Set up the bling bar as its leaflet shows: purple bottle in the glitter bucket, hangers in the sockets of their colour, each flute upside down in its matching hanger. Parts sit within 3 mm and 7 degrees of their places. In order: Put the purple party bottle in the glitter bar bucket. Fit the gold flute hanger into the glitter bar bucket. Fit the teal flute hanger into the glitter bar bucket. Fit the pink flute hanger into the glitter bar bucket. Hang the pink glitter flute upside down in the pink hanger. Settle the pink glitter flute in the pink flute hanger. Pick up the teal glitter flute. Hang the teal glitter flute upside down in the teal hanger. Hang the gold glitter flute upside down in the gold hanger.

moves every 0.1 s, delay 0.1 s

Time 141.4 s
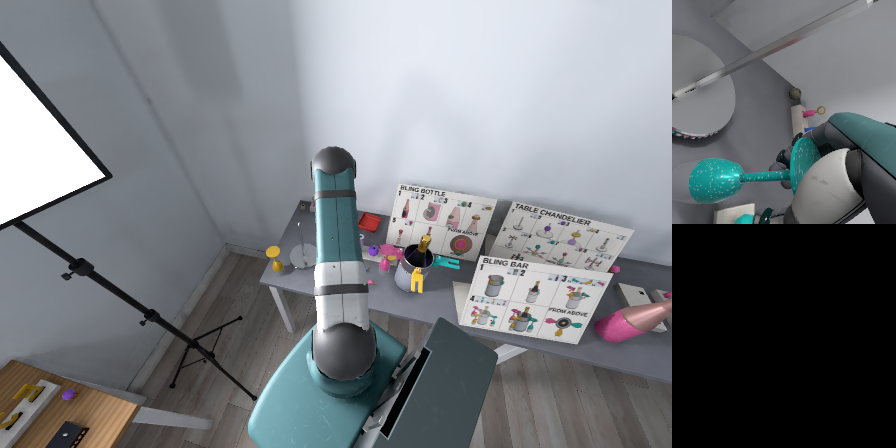C549 R497715414534591521448500585028t516523624i524566626m506566625e498580361 E448549

Rm500495500
Rm500495500
Rm500495500
Rm500495500
Rm500495500
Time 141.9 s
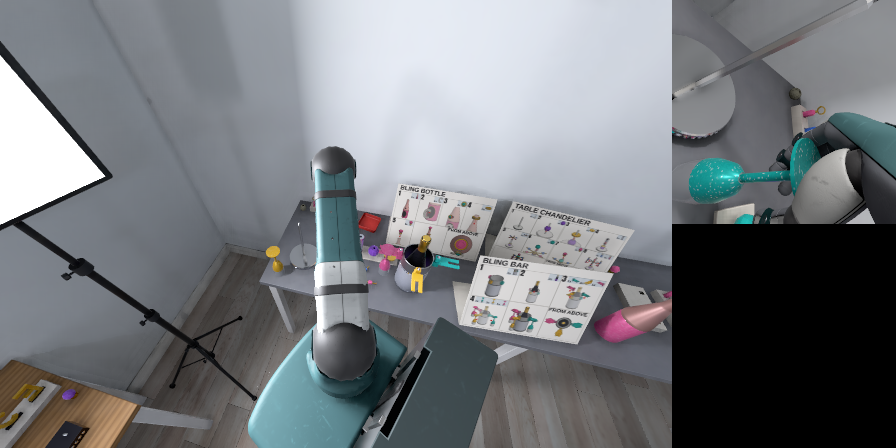C549 R497715414534591521448500585026t515522624i524568626m506558625e498580361 E448549

Rm500495500
Rm500495500
Rt500504499i500498499m500499499
Rt500509499i500496499m500499498
Rt501512498i499494499m500498498
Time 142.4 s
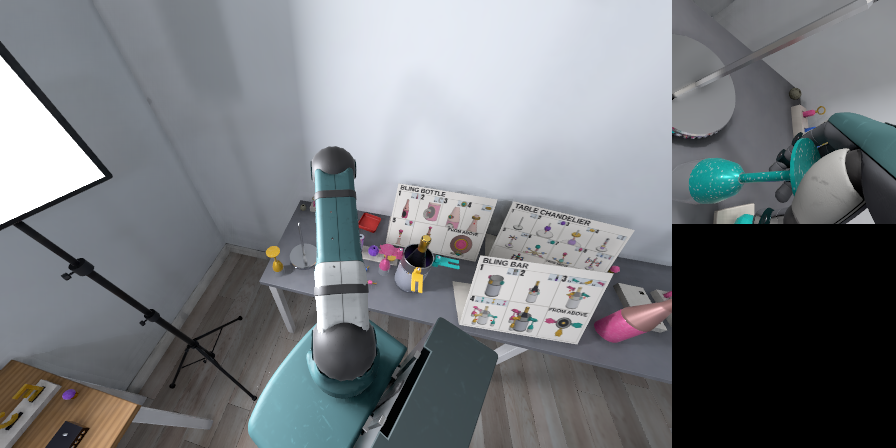C549 R497715414534591521448500585021t515524624i524567625m506552625e498580361 E448549

Rt500508499
Rt500506499i499495499m500497499
Rt500505499i500495499
hold
Rt501506499m500499500
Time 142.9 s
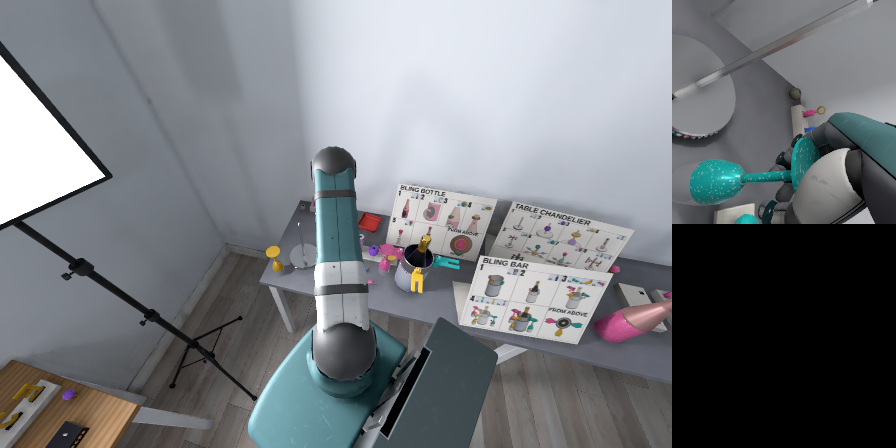C549 R497715414535591521448500585011t515530623i523563624m506550623e498580361 E448549

hold
R500498500
R500487500m500498499
R501475500
R506461503500501500500
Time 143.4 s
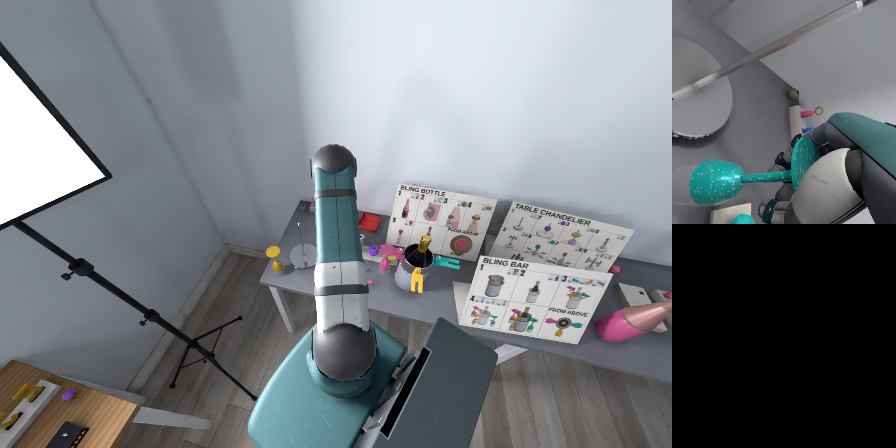C549 R497710414535591521448500585010t516531623i524562624m506549623e499575358 E448549

R513453508500503500500
R522448515500505500500
R529448519500506500500
R533446521500507500500
R535445519500507500500
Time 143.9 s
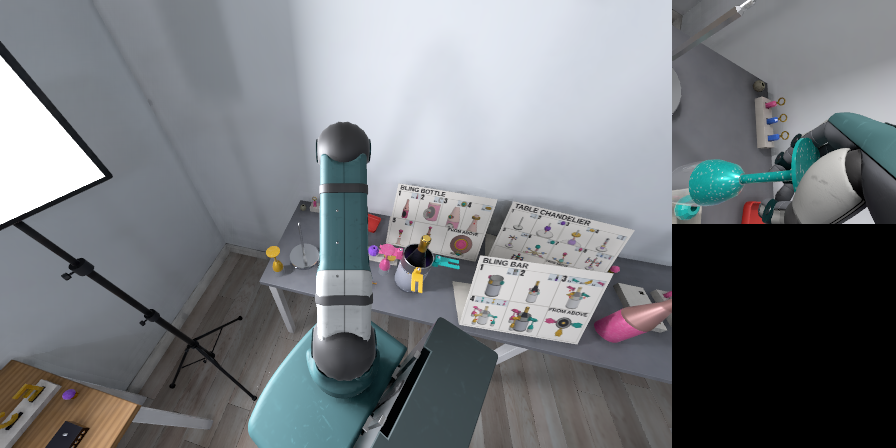C549 R508685421536591518455500589010t516531623i524562624m506548623e505557346 E448549

R536446517500507500500
R538449514499508500500
R545456511499509500500
R553463507500510500500
R559473499500512500500
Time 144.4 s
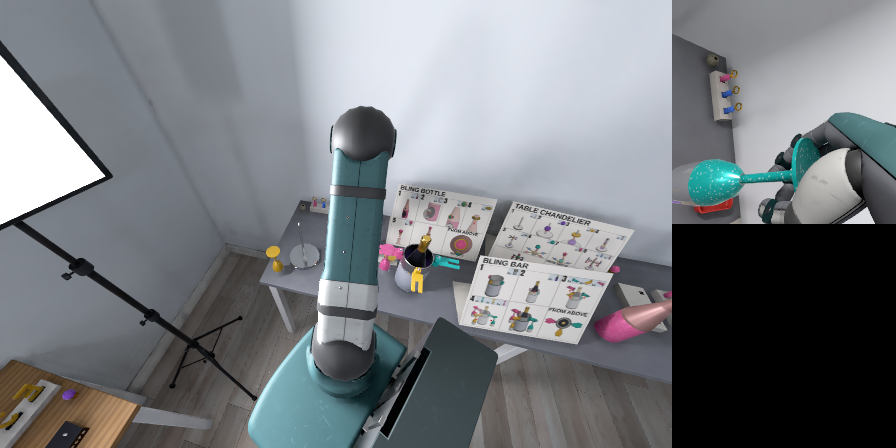C549 R529661428538592512469500595009t516531623i524562624m506548623e512547334 E448549

R561481492500513501500
R563489484500513500500
R563495479500513500500
R564499474500513500500
R564500472500513500500
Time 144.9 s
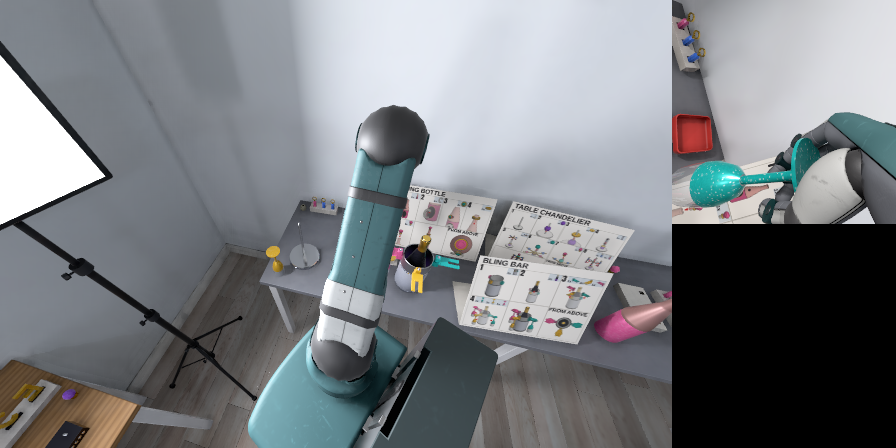C549 R560655419539592504491500600009t516531623i524562624m506548623e522545329 E448549

R563500468499513500500
R561500465499513500500
R558499463500513500500
R554498461500513500500
R548498462500512500500
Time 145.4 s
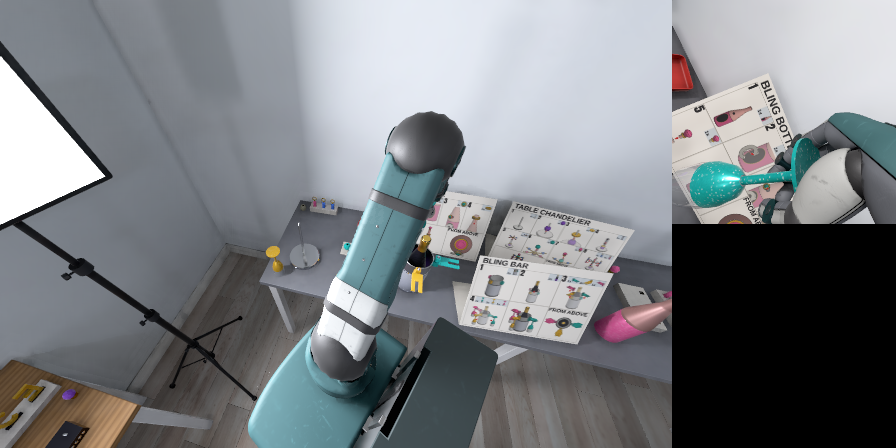C549 R589655402538592494514500599009t516531623i524562624m506548623e531545323 E448549

R541498465500511500500
R535500468500509500500
R530501471500508500500
R525500476500507500500
R520499481500505500500
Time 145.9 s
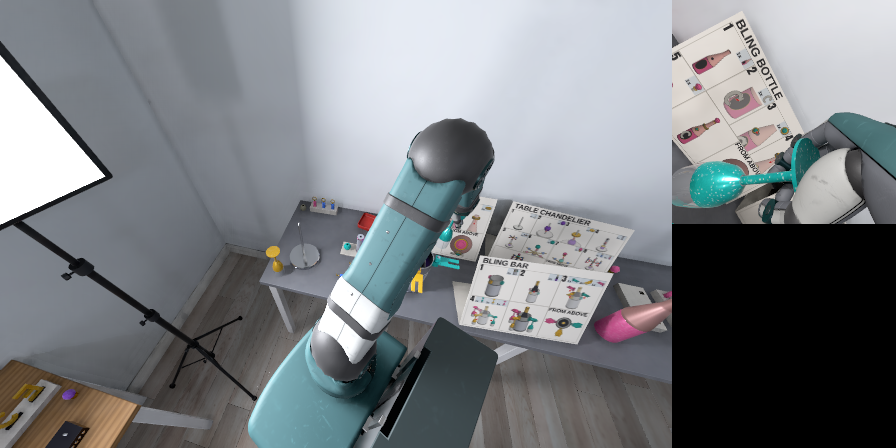C549 R605655387536593488530500595009t516531623i524562624m506548623e536545318 E448549

R512499488
hold
R502499499500500500500
hold
R502501500
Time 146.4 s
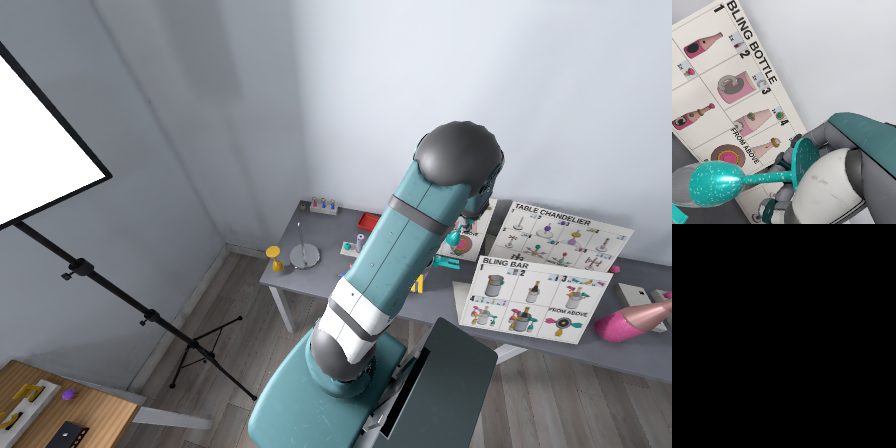C549 R609655384536593487532500595009t516531623i524562624m506548623e538545317 E448549

R510505499500502500500
R521509499501504500500t499505499
R531512498501505500500
R536514497501506500500
R533515497501505500500
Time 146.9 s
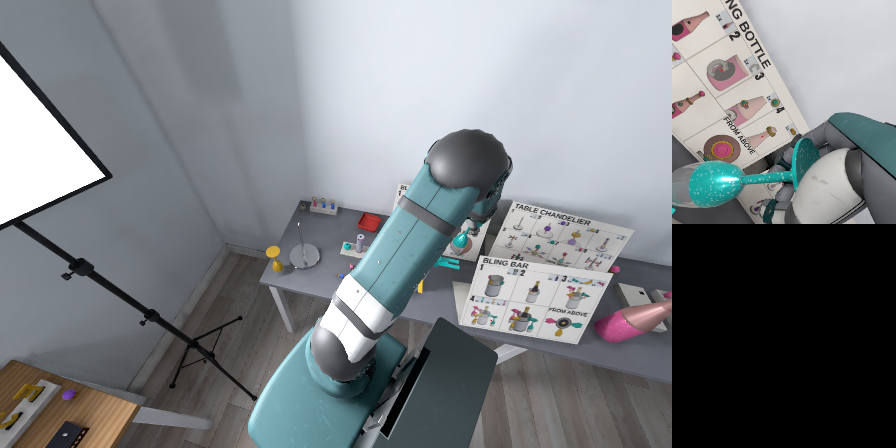C549 R620659383534593486539500592009t515531623i524562624m506548623e545550319 E448549

R526518496501504500500
R515526497501503500500
R506534498
R501539500
R500541500
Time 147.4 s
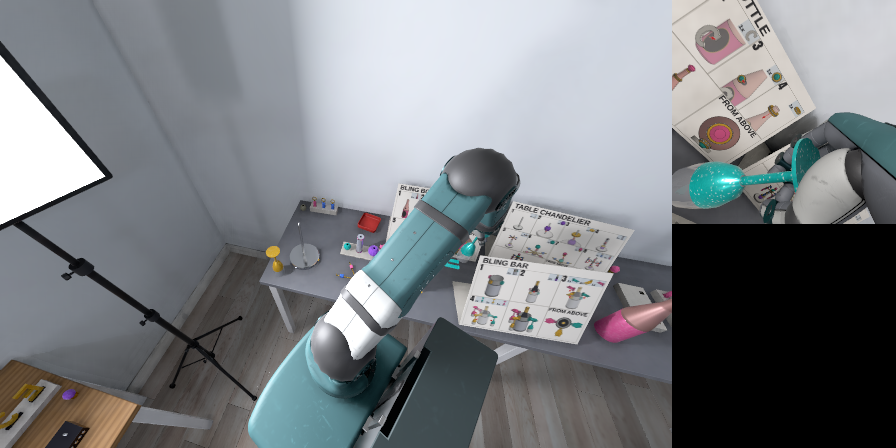C549 R627674382533593485543499590009t515531623i524562624m506548623e553560324 E448549

R500542500
R500542500
R500542501t502505499i499496499
R499542501
R500538500
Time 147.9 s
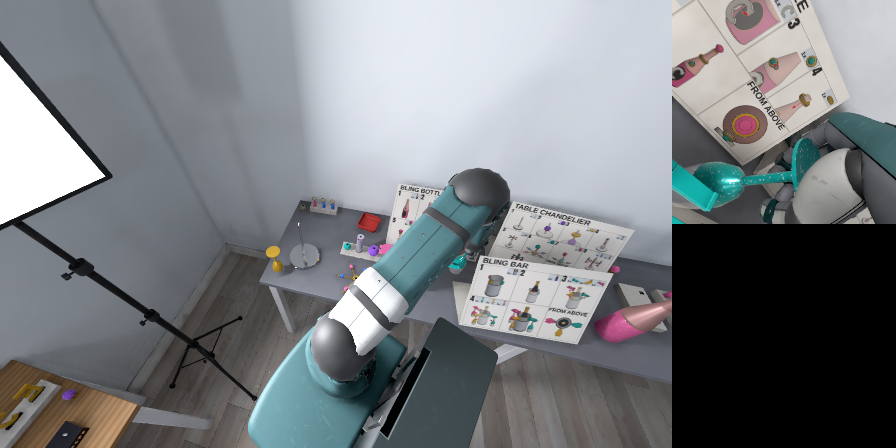C549 R627696382533593485543499590008t516532623i523562624m506548623e561574330 E448549

R499533498
R498522491500501500500
R495513483500502500500
R494505480t500504500
R494502481500502500500
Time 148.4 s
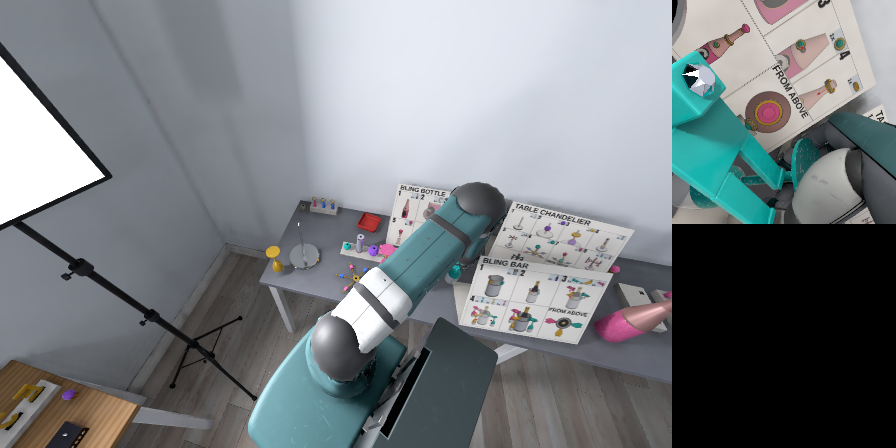C549 R626706377533593484545499589008t516532623i523561624m506548623e564580331 E448549

R496501484500502500500
R497501488
R498501493
hold
hold
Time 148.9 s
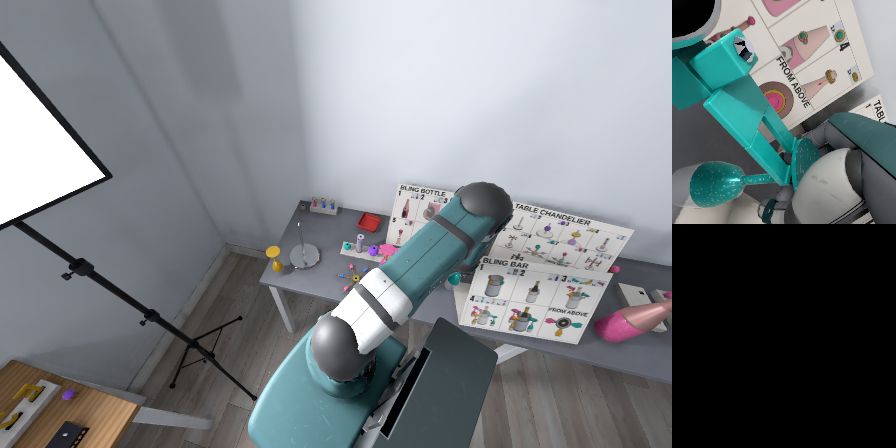C549 R625707372533593484546499589010t516530623i523561624m506548623e565578329 E448549

hold
R499500500
R497500501
R495500501
R494500501500499500500
R494500501
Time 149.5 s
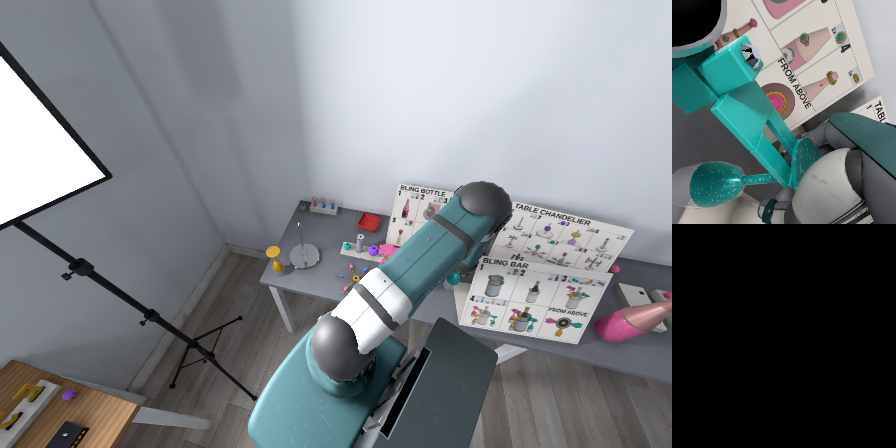C549 R623707372533593484546499589010t516530623i523561624m506548623e564578329 E448549

R494499502500499500500t499506499i500498500
R494499502500499500500
R494499502500499500500
R494499502500499500500
R493499502
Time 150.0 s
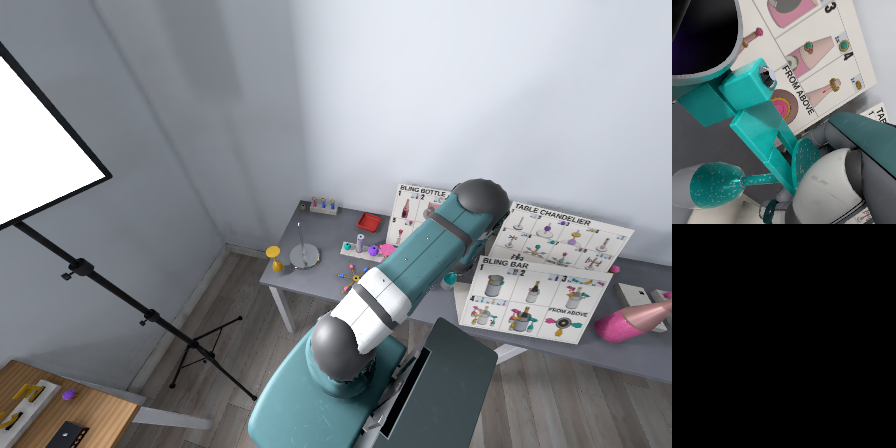C549 R620707373533593485544499590010t514531623i524562624m506548623e563577330 E448549

R493500502500499500500
R494500502
R494500501500499500500
R494499501t502505499
R494499501500499500500
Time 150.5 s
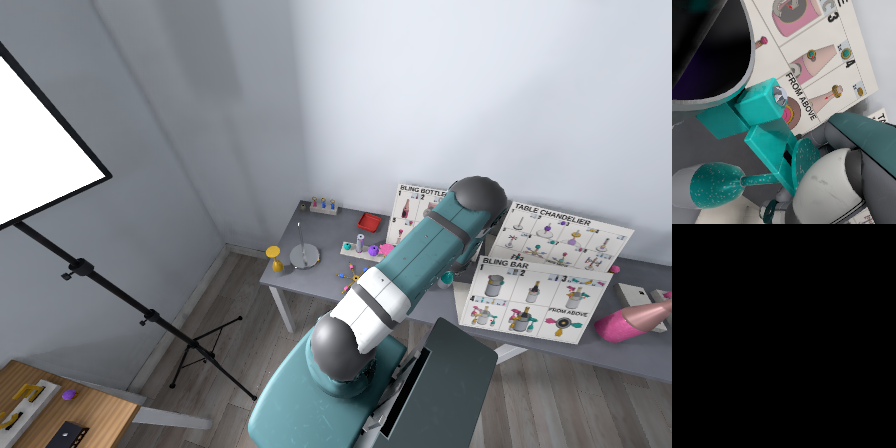C549 R617706373534593485543499590010t515531623i524562624m506548623e562576331 E448549

R494499502
R494500502500499500500
R494500502
R494500501500499500500
R494500501
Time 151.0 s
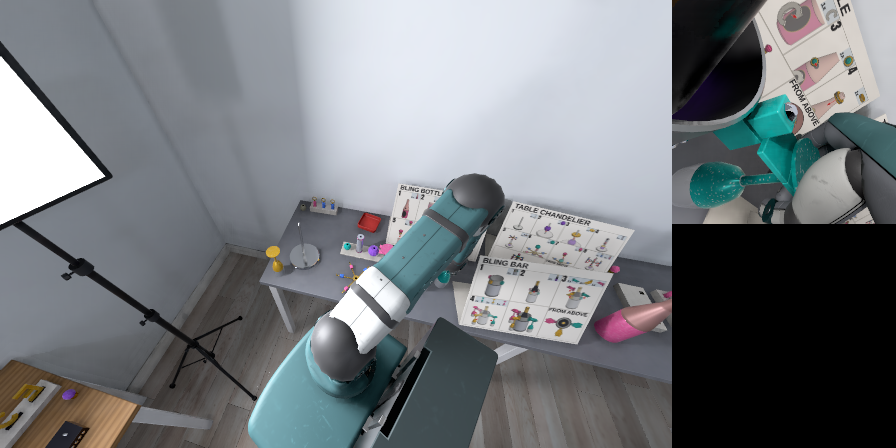C549 R614706374534593486541499591009t516531623i524562624m506548623e561575332 E448549

R494500501500499500500
R495501502
R497501502
R499502501
hold
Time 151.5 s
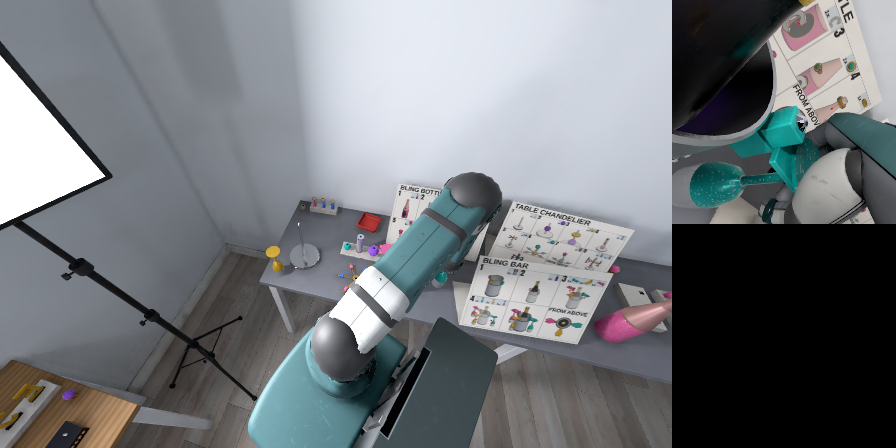C549 R612707375534593486540499592009t516531623i524562624m506548623e560575332 E448549

R500501500
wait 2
R500500500
R499499500
R498499499
R497499499500499500500
R497500499
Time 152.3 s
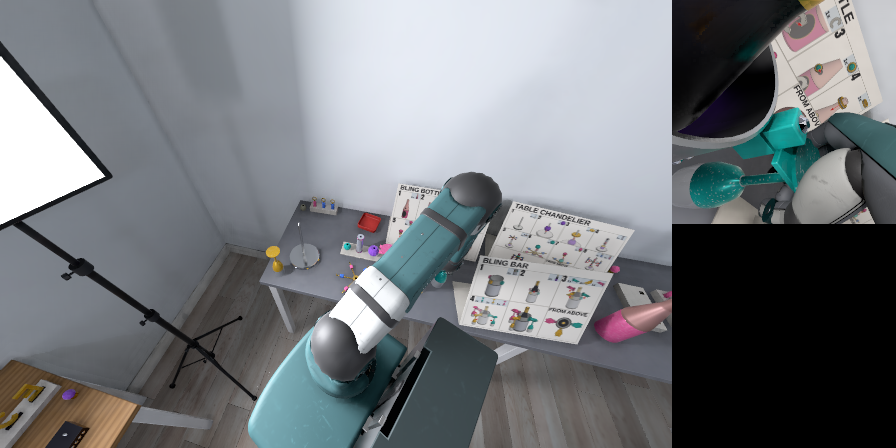C549 R611707375534593486540499592009t516531623i524562624m506548623e560575332 E448549

R499501499
R500502499500500500500
Rt499504499i499496499
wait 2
R500499500
hold
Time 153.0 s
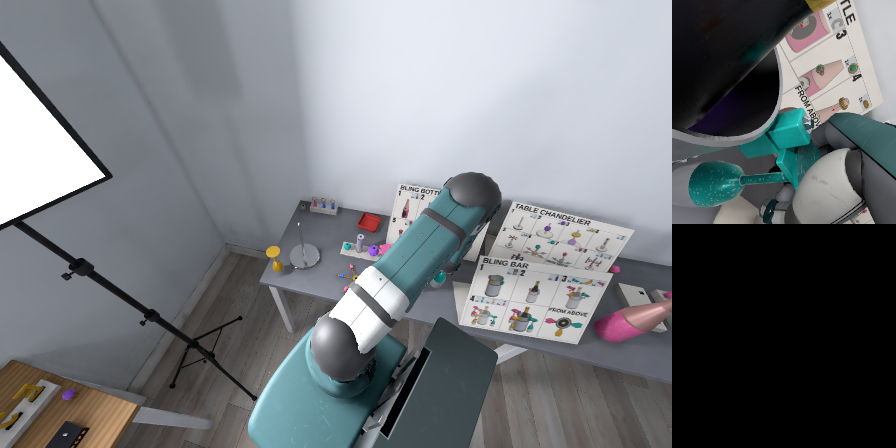C549 R611707375534593486540499592009t515531623i523561624m506548623e560575332 E448549

R500498500
R501499501
R501500501
R500501500
R500501500
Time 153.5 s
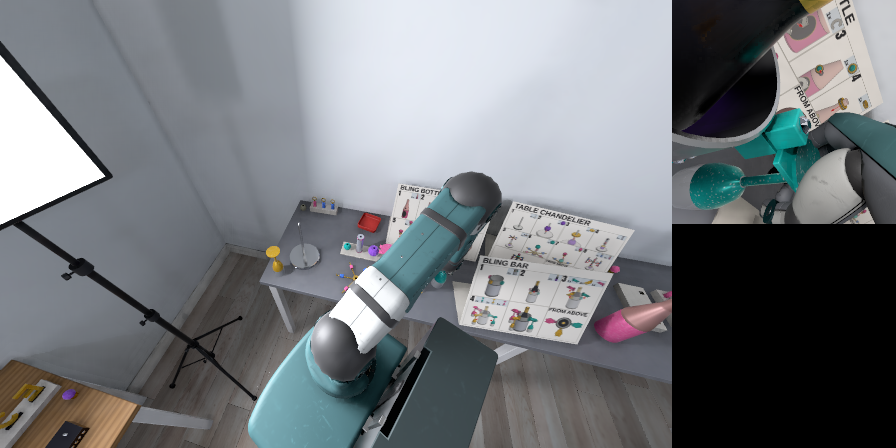C549 R611707375534593486540499592009t515531623i523561624m506548623e560575332 E448549

R500501500
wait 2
Rt501502500i500499500
R500499500t501500500i500501500m500501500
Rt500498500i500502500m500502500
R500498500t500496500i500504500m500505500
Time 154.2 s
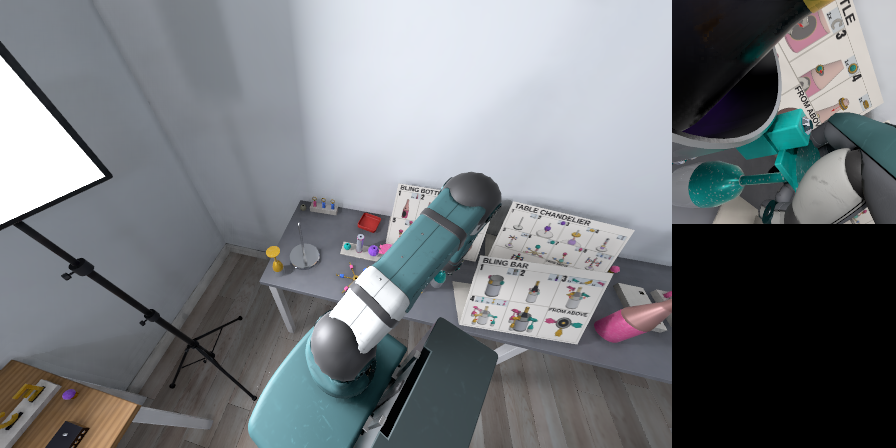C549 R611707375534593486540499592012t515529623i523563624m506549623e560575333 E448549

Rt500489501i500511501m501519502
R501497499t500474501i500522501m500529502
R500493499t500471500i500528500m500530502
R500488500t500484500i500516500m500521501
R499481500t500497500i500505500m500513500
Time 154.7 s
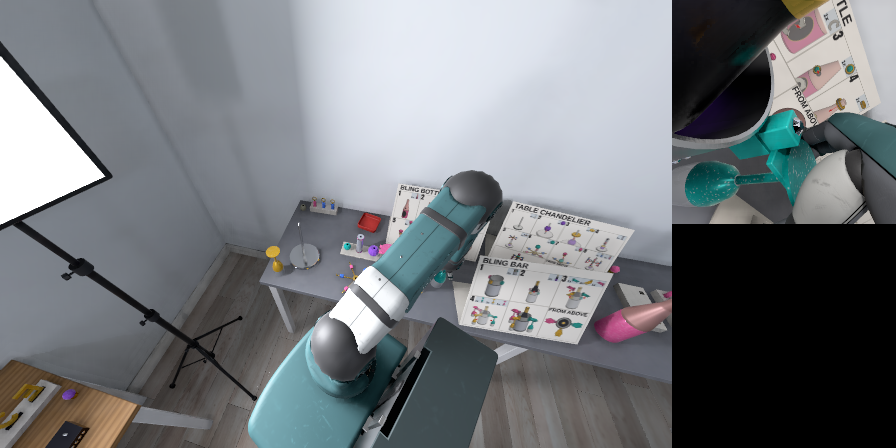C549 R611704375534593486540499592071t515501624i524591625m507583625e559573332 E448549

R500475501
R500472500
R500474500
R500478500
R500481500
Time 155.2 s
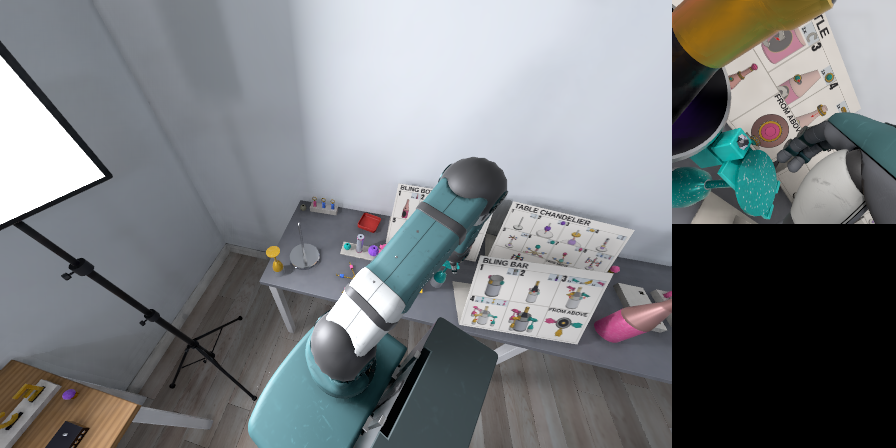C549 R611692375534593487540499592071t515504624i524589626m507589625e554563328 E448549

R500489500
R500496500
hold
hold
R493490501500499500500
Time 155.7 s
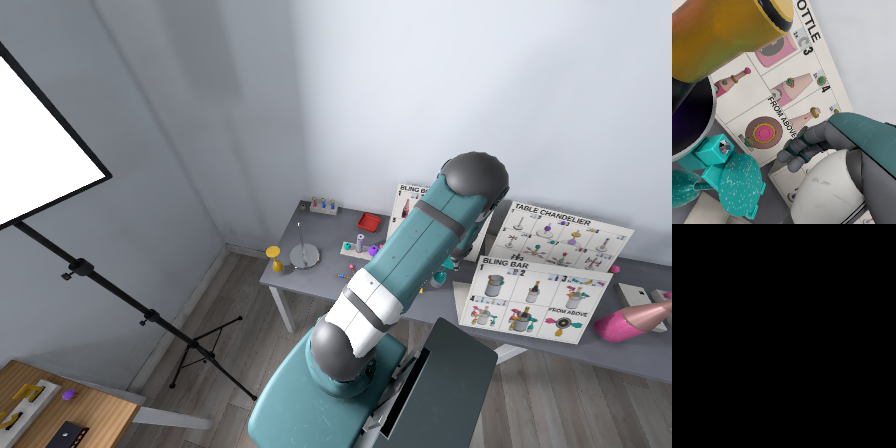C549 R611689375534593486540499592071t515504624i524589626m507589625e553561327 E448549

R484478502500498500500
R475465504500496501500
R469458505500495501500
R464452505500495501500
R461450505500494501500
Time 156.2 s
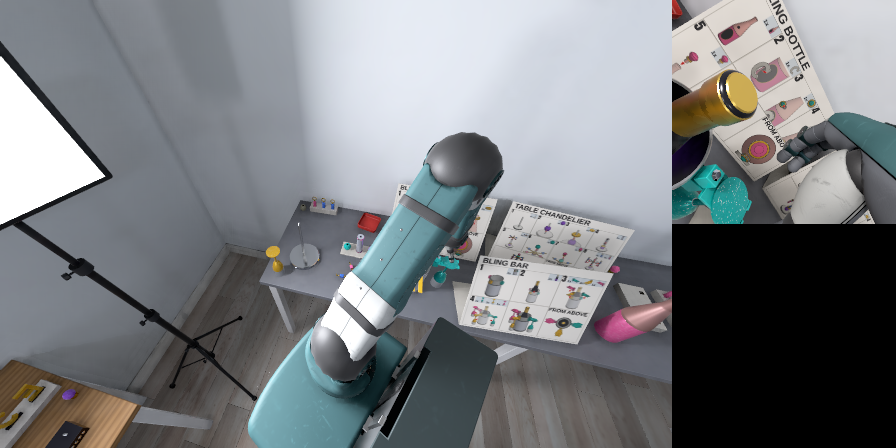C549 R598672377534593489534499594071t515504624i524589626m507589625e540548320 E448549

R455453509500492501500
R449461514500490501500
R443473521500488501500
R440484525499486501500
R438497526499485501500
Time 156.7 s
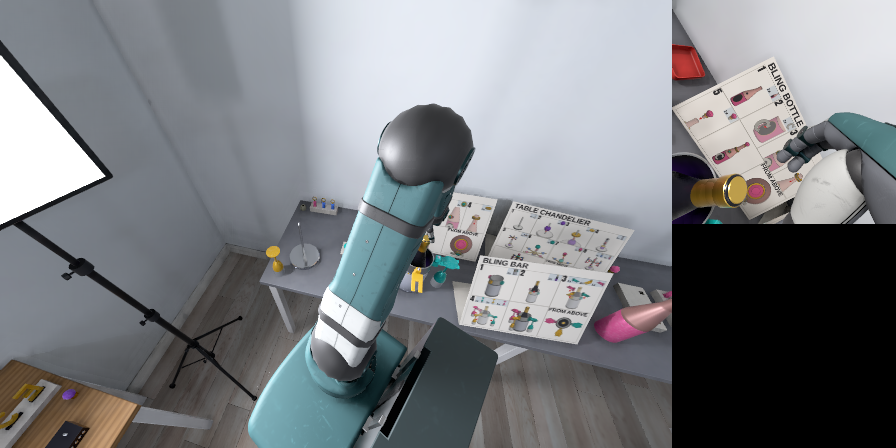C549 R573654385535593495516499599071t515504624i524589626m507589625e522537311 E448549

R437505525500485501500
R434509522500485501500
R433508519500485501500
R431508516500484501500
R429508515500484501500
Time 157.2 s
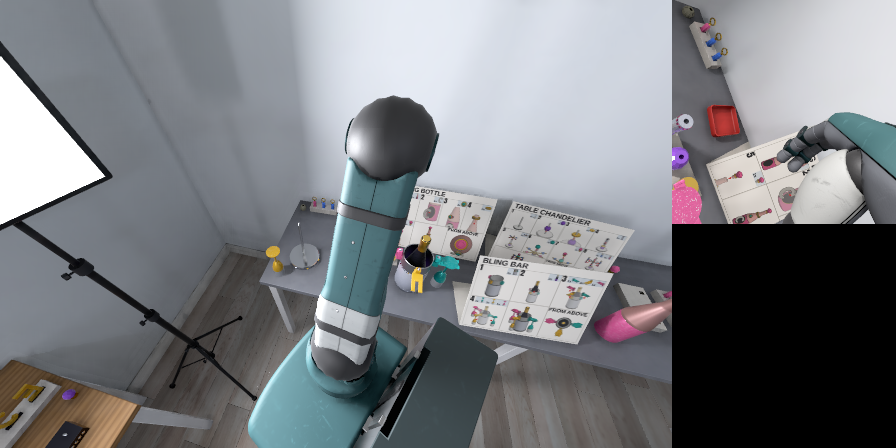C549 R542657395535594504489500599071t515504624i524589626m507589625e513536314 E448549

R428509511500484502500
R428509506500484502500
R428508500500484501500
R429507495500484501500
R429509492500484501500
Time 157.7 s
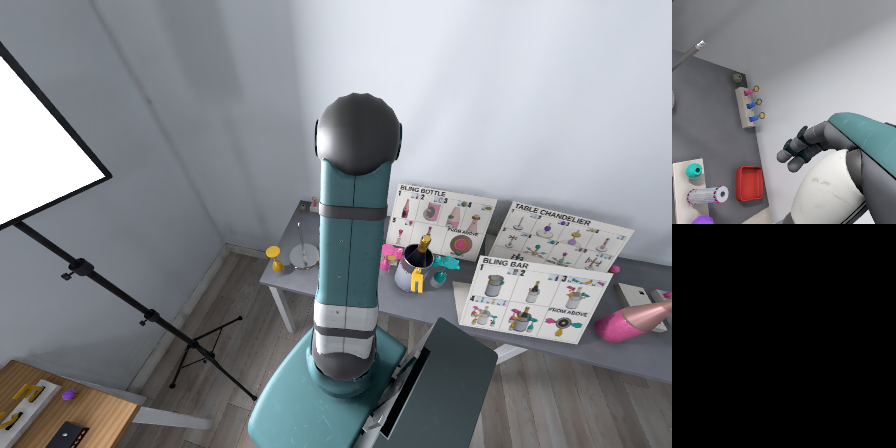C549 R508661397531594513462500593071t515504624i524589626m507589625e504537317 E448549

R430511490499484501500
R431512486499483501500
R432513484500483501500
R433519486500484501500
R435527492499486501500
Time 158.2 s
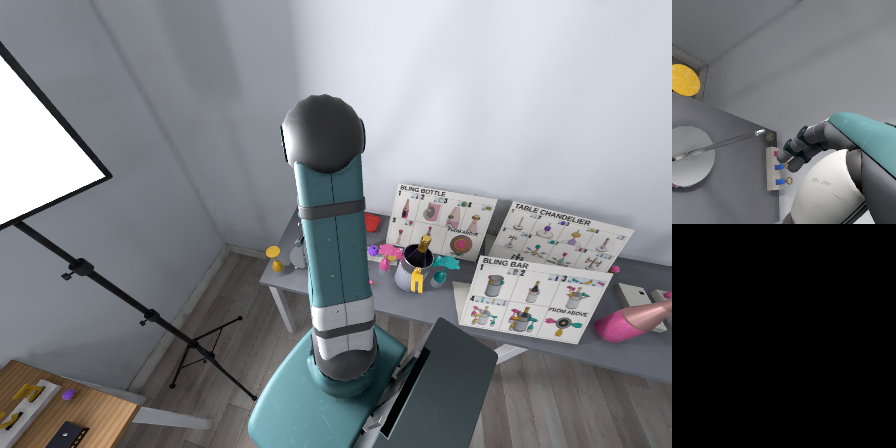C549 R475667392526594521438500578071t515504624i524589626m507589625e493539321 E448549

R440534500499488501500
R446538505499489501500
R452539507500491501500
R458537508500493501500
R464533508500495501500
